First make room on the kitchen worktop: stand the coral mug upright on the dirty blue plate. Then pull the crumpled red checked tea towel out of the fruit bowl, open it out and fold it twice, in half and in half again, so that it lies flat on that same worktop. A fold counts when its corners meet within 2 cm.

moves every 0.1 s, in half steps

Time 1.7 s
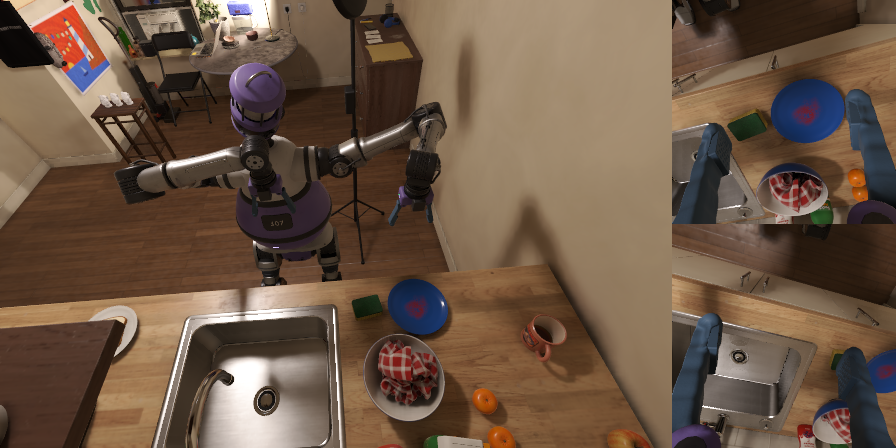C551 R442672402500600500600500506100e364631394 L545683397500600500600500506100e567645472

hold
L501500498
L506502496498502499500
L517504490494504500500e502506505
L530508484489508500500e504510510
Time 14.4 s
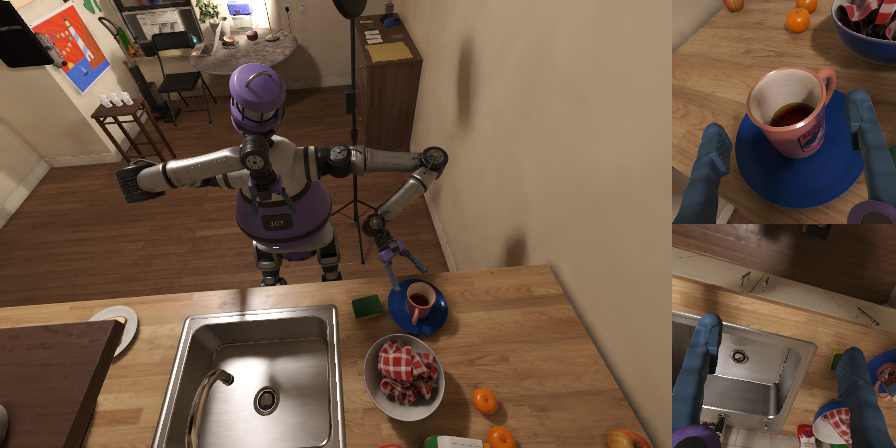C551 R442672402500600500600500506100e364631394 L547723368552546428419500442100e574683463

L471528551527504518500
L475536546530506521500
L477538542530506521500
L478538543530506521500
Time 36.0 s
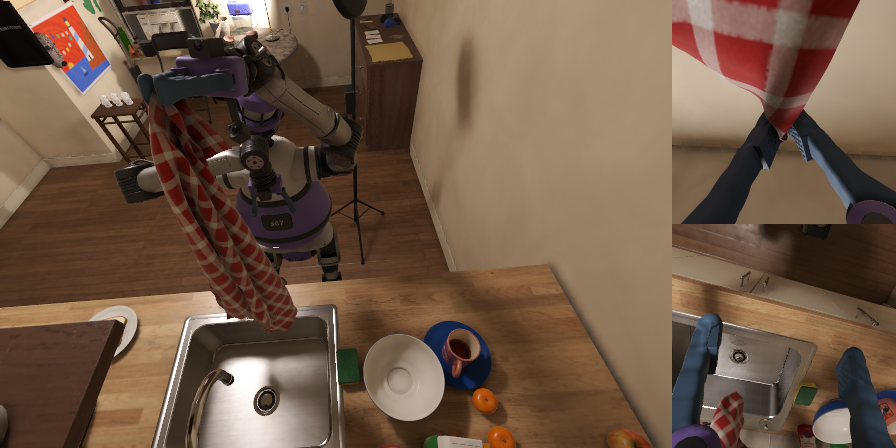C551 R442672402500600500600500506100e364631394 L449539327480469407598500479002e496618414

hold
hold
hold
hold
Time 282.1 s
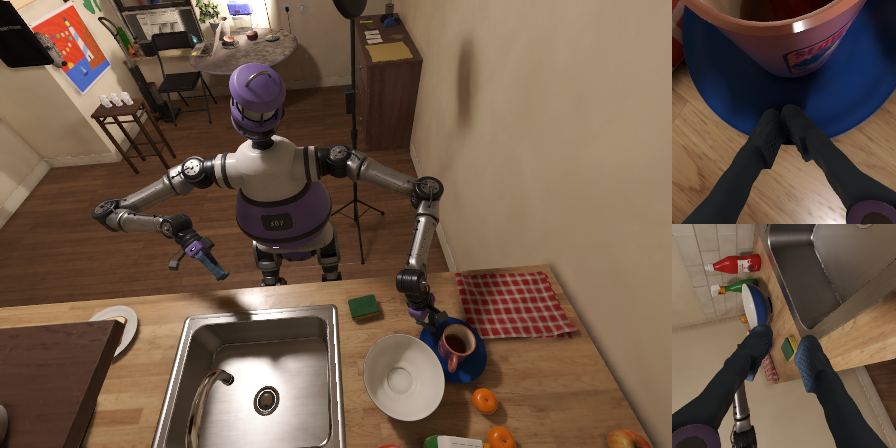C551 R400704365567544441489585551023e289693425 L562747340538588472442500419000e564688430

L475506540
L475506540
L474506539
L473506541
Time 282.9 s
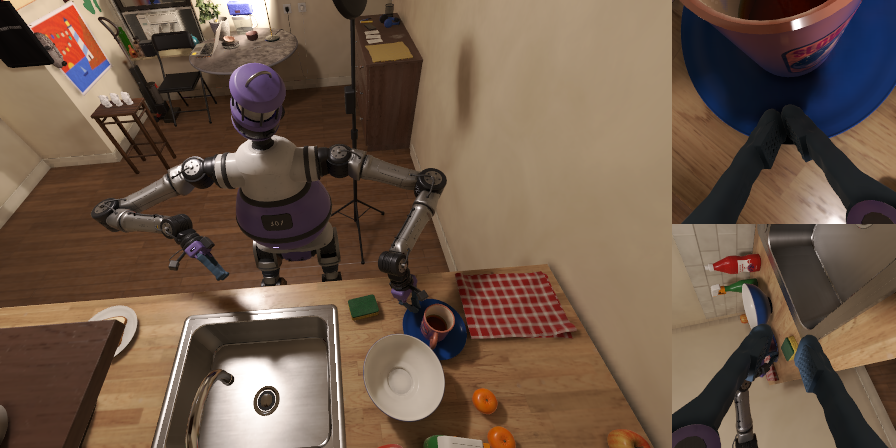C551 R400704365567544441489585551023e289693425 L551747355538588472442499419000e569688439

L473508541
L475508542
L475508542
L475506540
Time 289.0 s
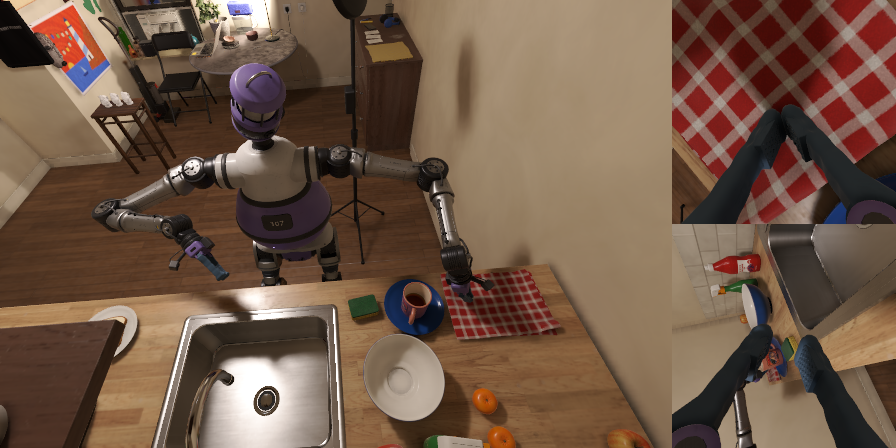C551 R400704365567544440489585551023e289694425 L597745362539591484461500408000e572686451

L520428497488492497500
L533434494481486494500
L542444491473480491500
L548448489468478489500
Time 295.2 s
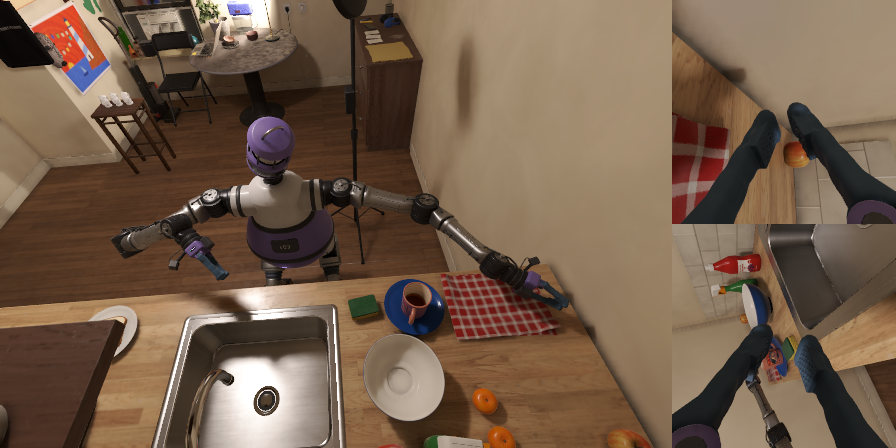C551 R400704365567544440489585551023e295719413 L659728346581516444513401491021e571724445

L505516498500498500540
L505516498500498500540
L505518498500500500540
L505518498500500500519
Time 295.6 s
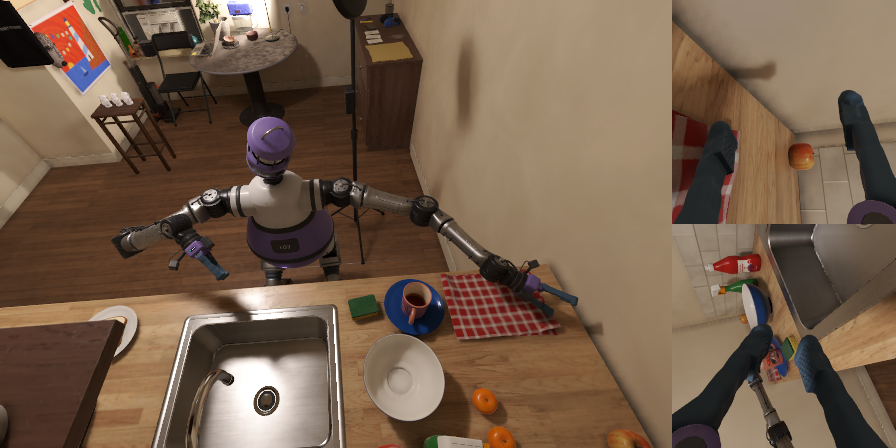C551 R400704365567544440489585551023e295719413 L660732346581516444513401491095e570725443

L503514497
L501508496
hold
hold
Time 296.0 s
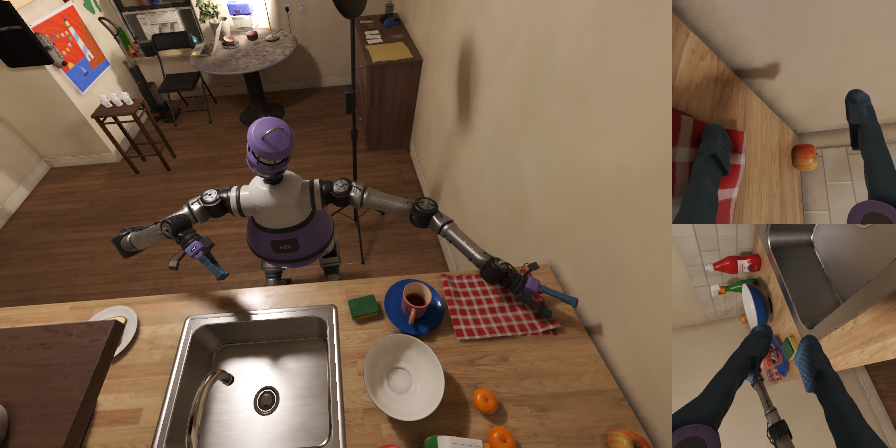C551 R400704365567544440489585551023e295719413 L661734346581516444513401491099e570726442

hold
L501502492
L502504486
L499504480
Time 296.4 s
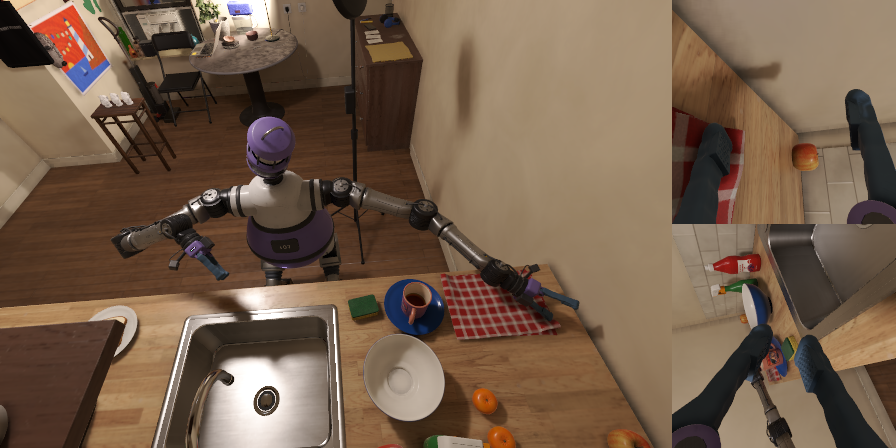C551 R400704365567544440489585551023e295719413 L661735343581516444513401491099e569726440

L499502480
L497500480
L497500480
L497500480
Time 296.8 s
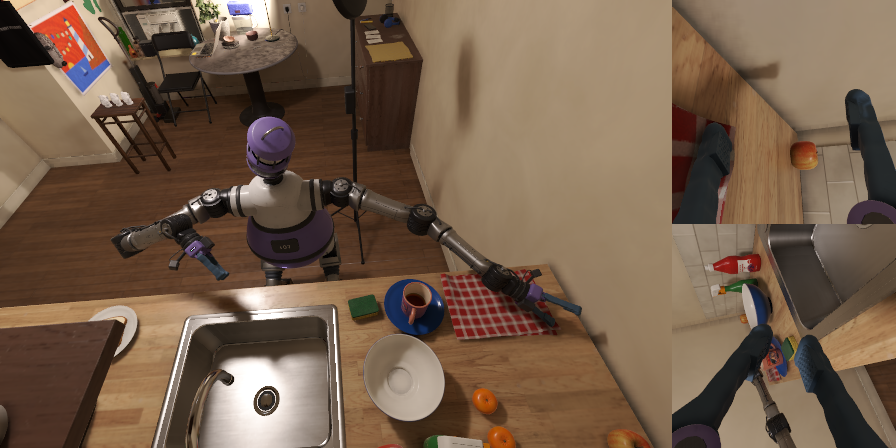C551 R400704365567544440489585551023e295719413 L660735339581516444513401491099e567726434

L497500480
L497500480
L497500480
L499500482
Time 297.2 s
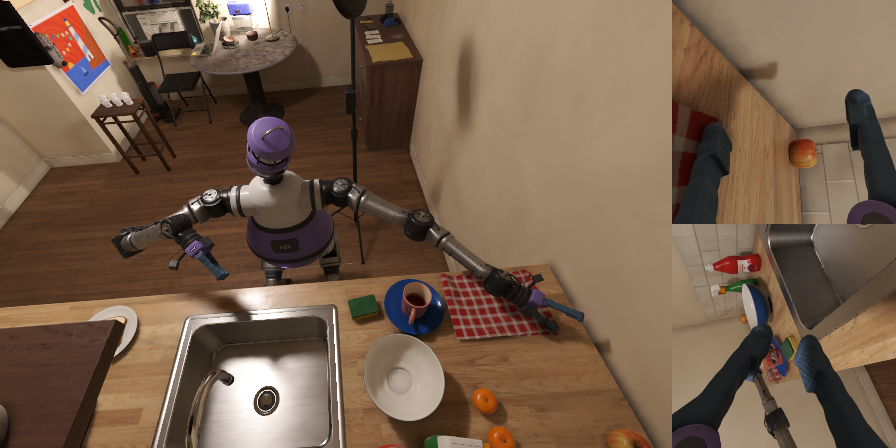C551 R400704365567544440489585551023e295719413 L660735335581516444513401491099e563726427

L498500484
L497500490
hold
hold
hold
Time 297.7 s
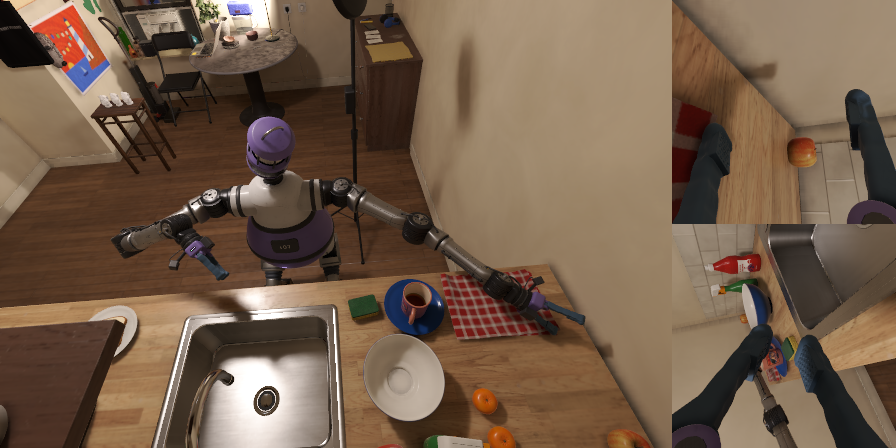C551 R400704365567544440489585551023e295719413 L660735333581516444513401491099e561725423

L503504499
L504506500
L503506499
L503506499
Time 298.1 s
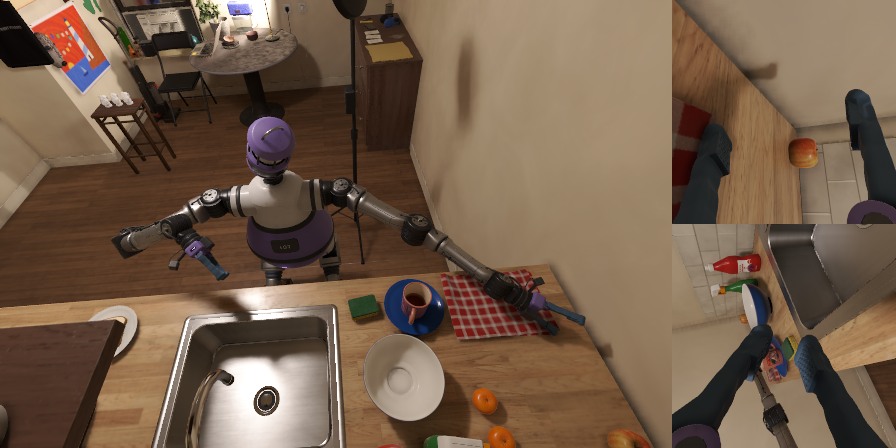C551 R400704365567544440489585551023e295719413 L660736333581516444513401491099e559725421

L503506499
hold
L500504500
L502506501
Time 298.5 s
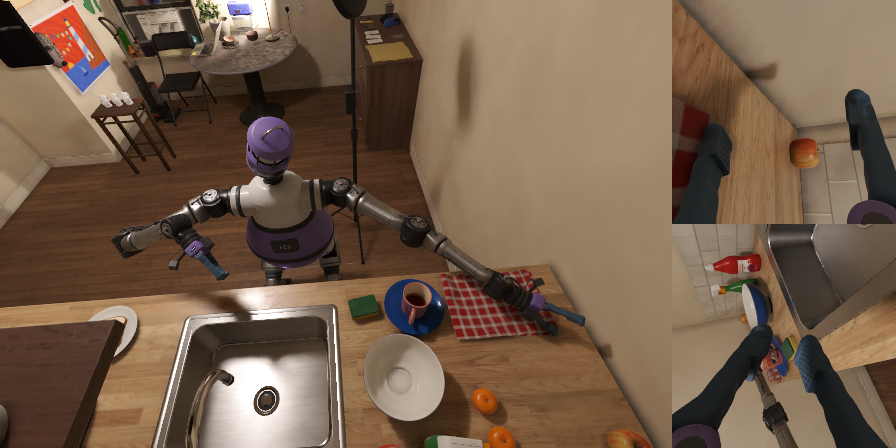C551 R400704365567544440489585551023e295719413 L660736333581516444513401491099e558725420

hold
L500504500
hold
hold
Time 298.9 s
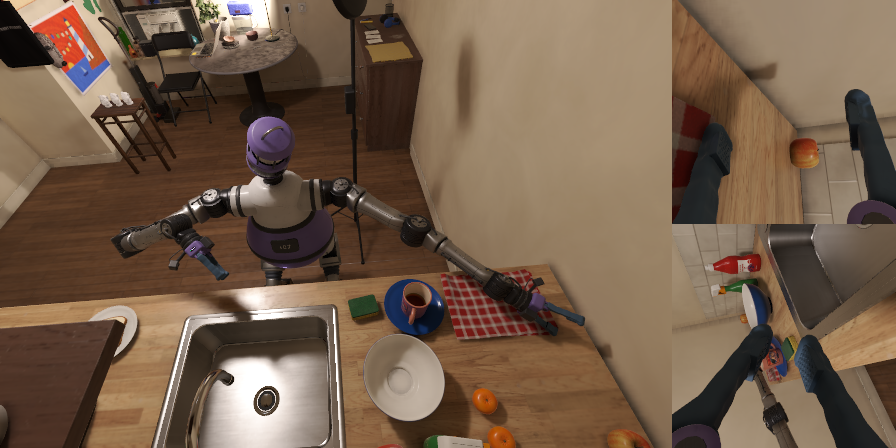C551 R400704365567544440489585551023e295719413 L660736333581516444513401491099e559726420

hold
L500492500
L496480499
L490470503
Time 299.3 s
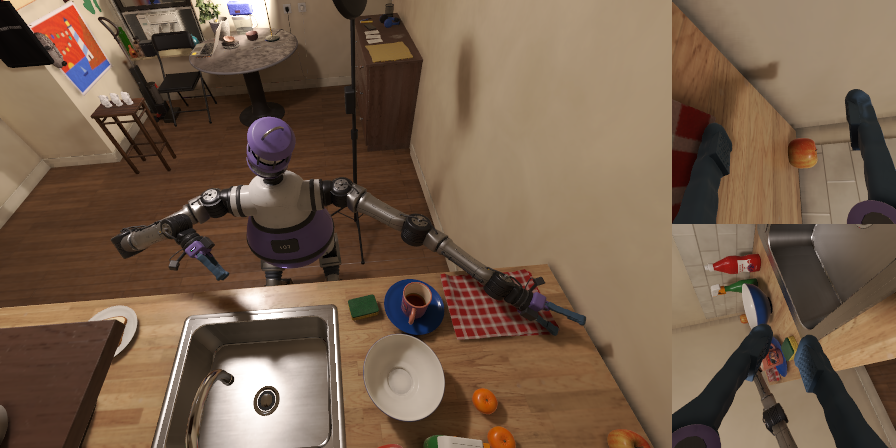C551 R400704365567544441489585551023e295719413 L660734333582516444513401491099e560725421

L482466508
L472468515
L464470516
L464474516
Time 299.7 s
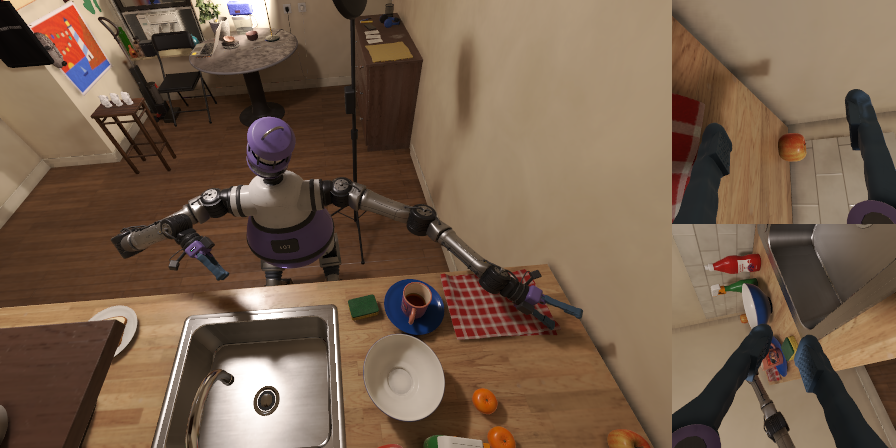C551 R400704365567544441489585551023e295719413 L654727335582516444513401491099e567725434

L471478514
L486488507
hold
L498500499
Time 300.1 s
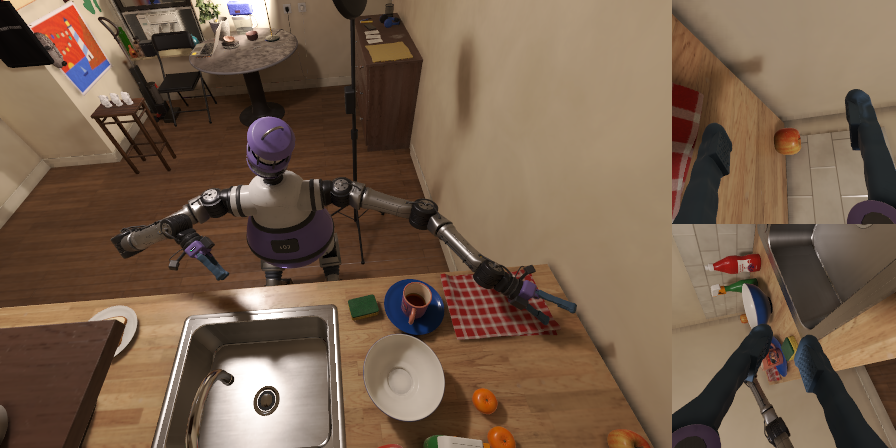C551 R400704365567544441489585551023e295719413 L650724337582516444513401491099e569724439

L498500499
L500502500501502498460
L503506499513506494460
L504510500526508489460
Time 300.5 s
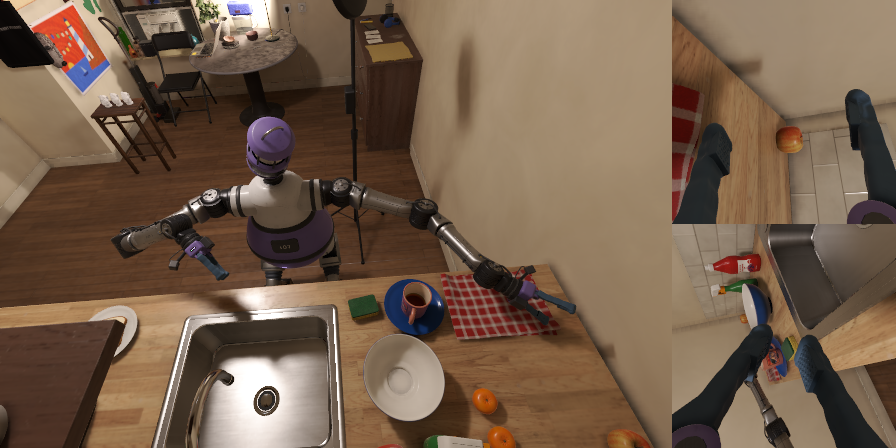C551 R400704365567544440489585551023e295719413 L650725337581517443511401487098e569724439

L504512500532508485460
L504514500535510484460
L504514501535510484500
L504514501533510483500
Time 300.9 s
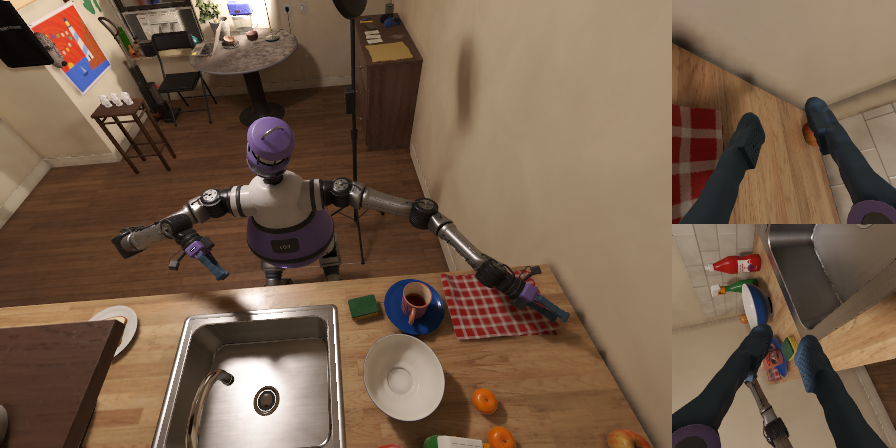C551 R400704365567544440489585551023e295719413 L651728337579521442497408462038e569723439

L504514501535510484500
L504514500535510484500
L504512500535510484500
L504514501535510484500
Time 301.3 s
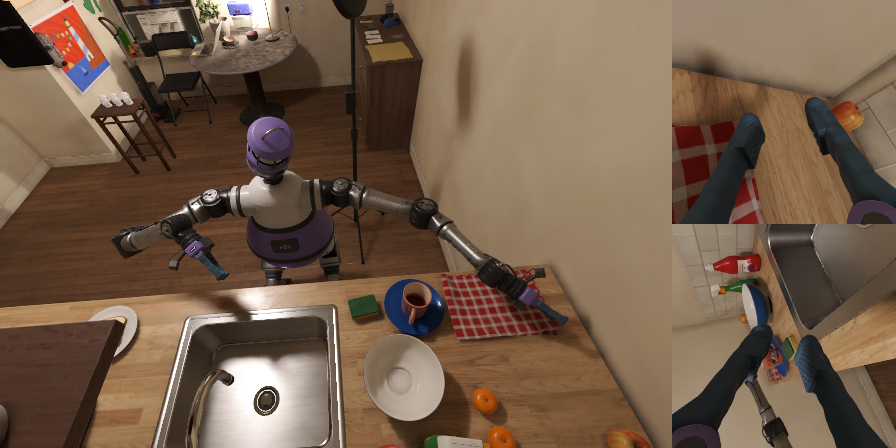C551 R400704365567544440489585551023e295719413 L652731337578527443483422440038e568722437

L504514501534510486500
L506514502534510486500
L504514501535510484500
L504514501535510484500
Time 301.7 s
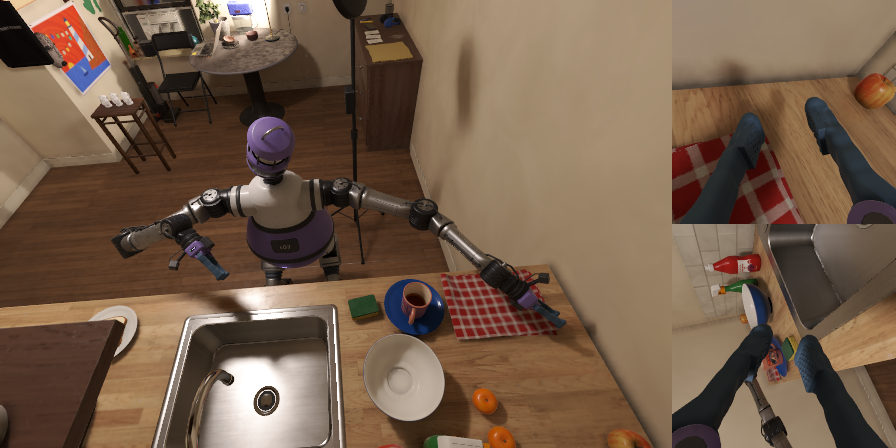C551 R400704365567544440489585551023e295719413 L653734338577532445469443424038e568721435

L504512500535510484500
L506512500535510484500
L506514502533510483500
L504514501533510483500
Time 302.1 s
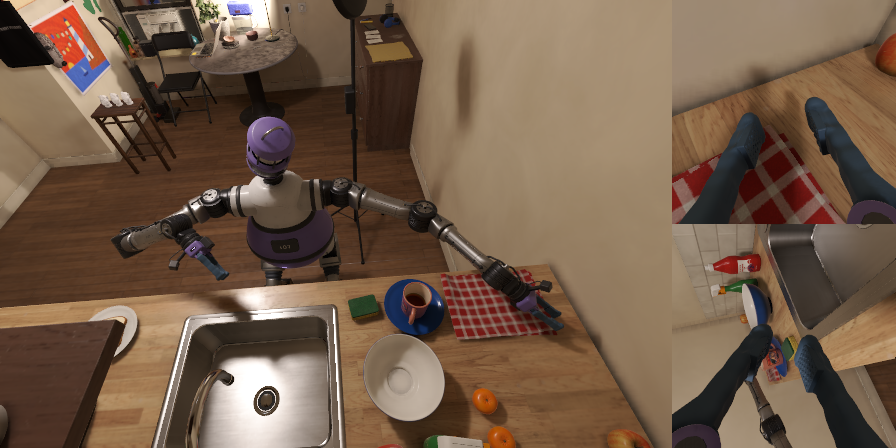C551 R400704365567544440489585551023e295719413 L654737338577537447457468415038e566720432

L506514502535510484500
L504514500534510486500
L504518500526508489500
L507522499519506490500
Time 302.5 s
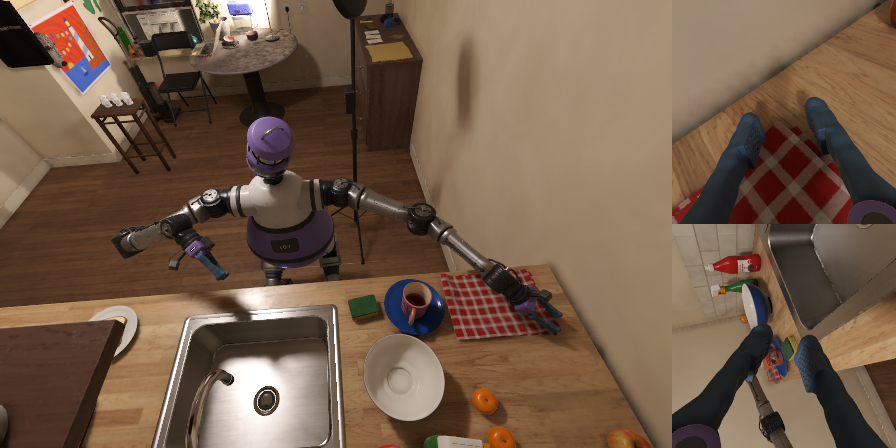C551 R400704365567544440489585551023e295719413 L655740338577540451449494414038e564720429

L510524497511502494500
L506522496
L505522498
L507520499
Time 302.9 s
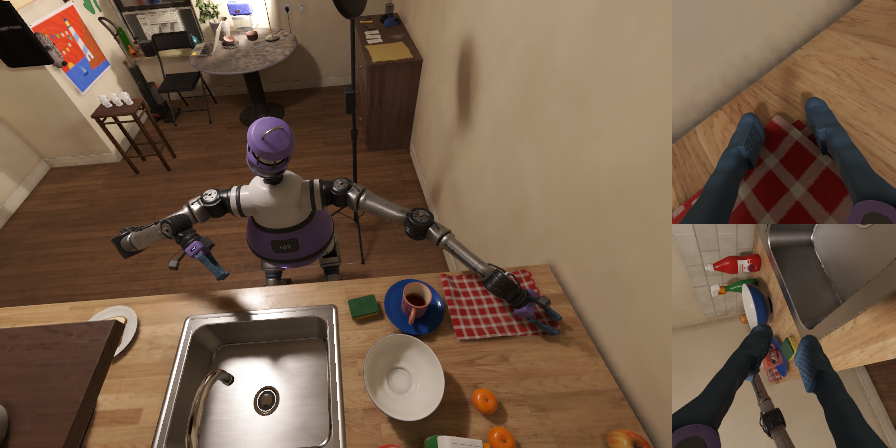C551 R400704365567544440489585551023e295719413 L657745337578540452448500415038e562722425

L506520496
L504518495
L503510499
hold
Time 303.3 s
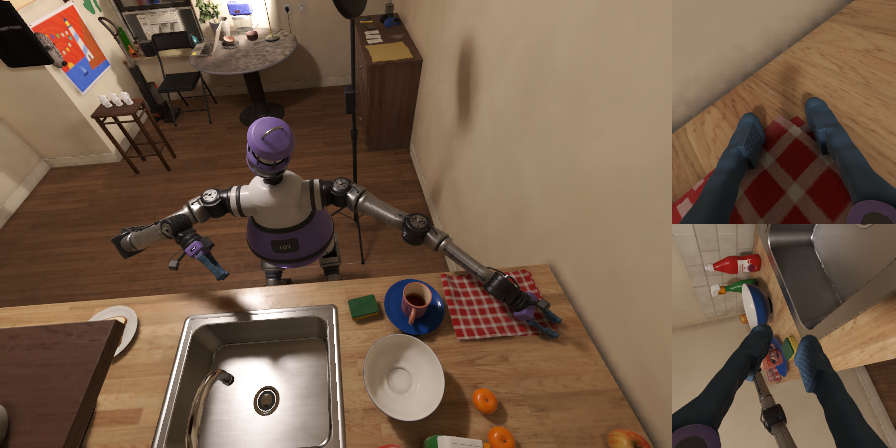C551 R400704365567544440489585551023e295719413 L658748337578540452448500415038e559723421

hold
hold
hold
L500502506502496501526
L501500513502490501500
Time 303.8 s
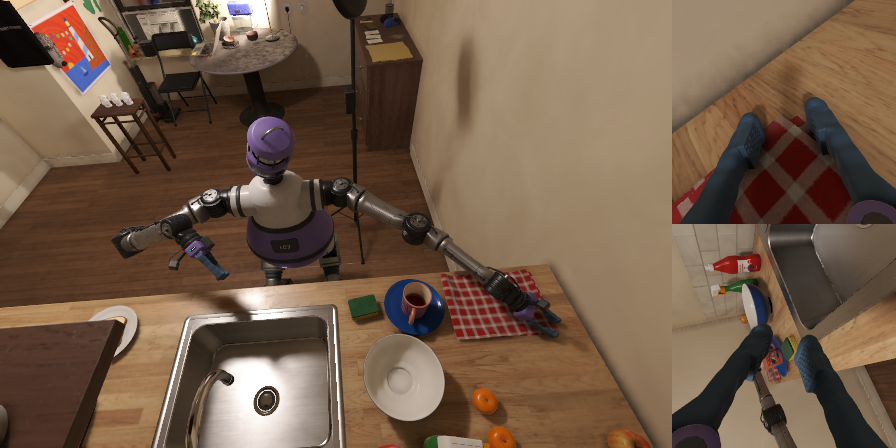C551 R400704365567544441489585551023e295719413 L658749337579541454449500414039e560723421

L500500515500486500500
L499500513497486501500
L499498508
L500498504500498500500
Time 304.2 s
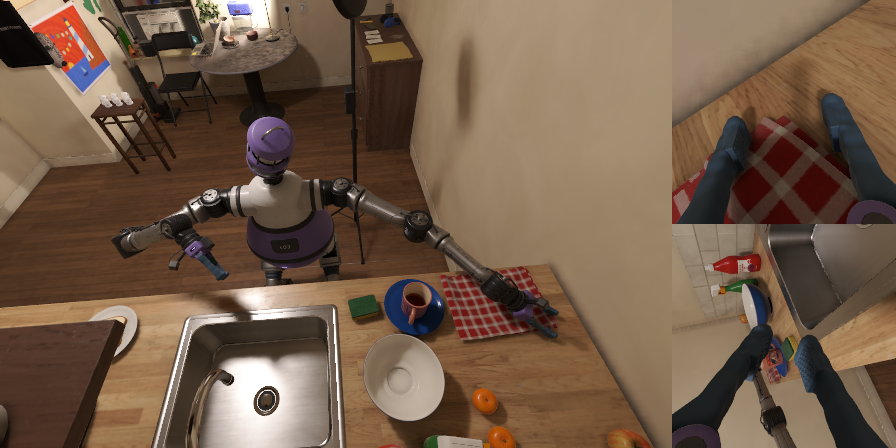C551 R400704365567544441489585551023e295719413 L658748340582541460457499410064e561723423

hold
hold
L496502494
L493502486
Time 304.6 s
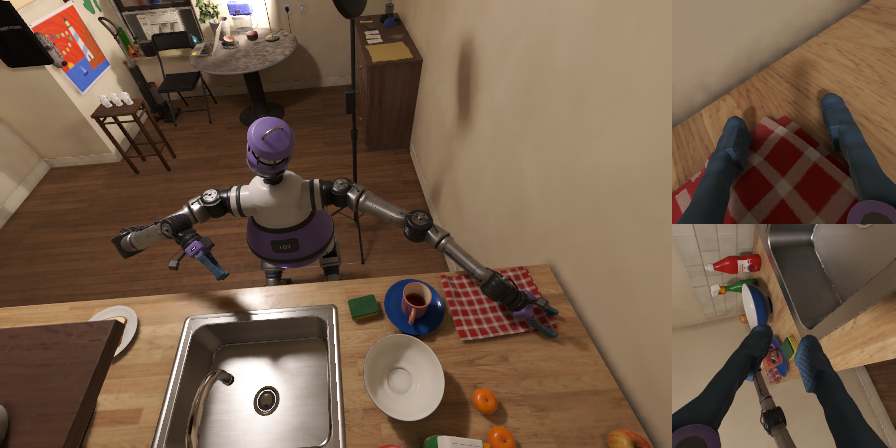C551 R400704365567544440489585551023e295719413 L658748340582541460457500410064e561723423

L491500484
L491500484
L491500485
L491500485
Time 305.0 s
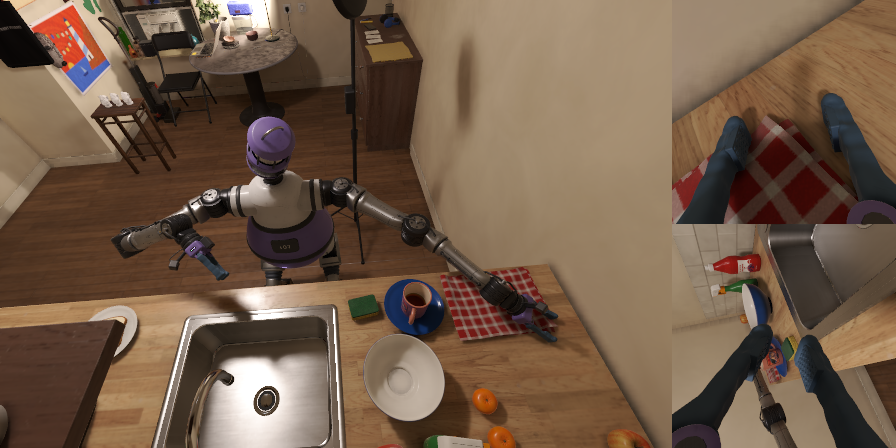C551 R400704365567544440489585551023e295719413 L656748336582541460456500410064e558723419

L496492490
L497484492
L499478497
L500478500
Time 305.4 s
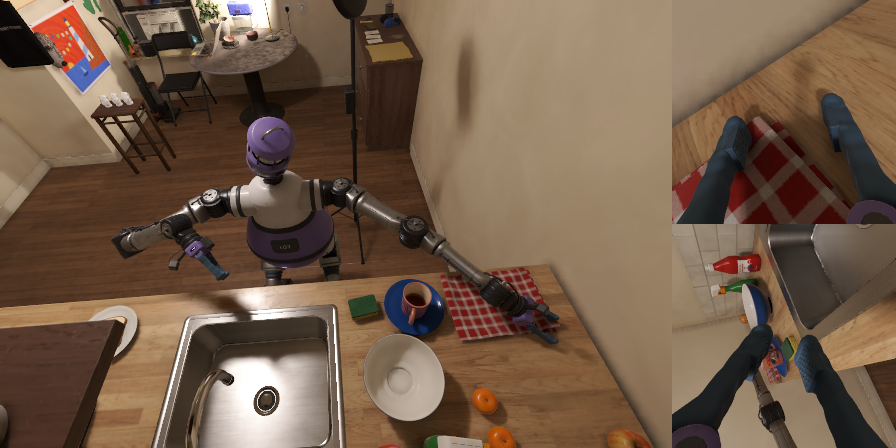C551 R400704365567544440489585551023e295719413 L655745335582541460457500410064e556722416

L498486499
hold
hold
L501500503
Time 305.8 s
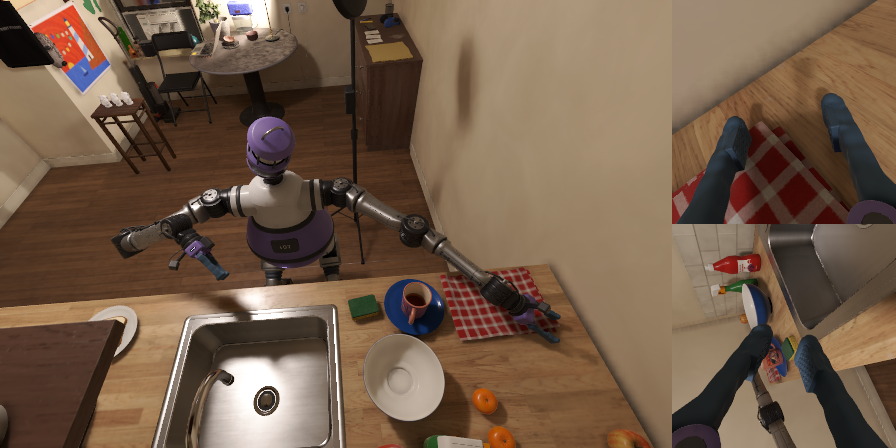C551 R400704365567544440489585551023e295719413 L655744334582541460457500410064e556721417

hold
hold
L498480510
L495458524
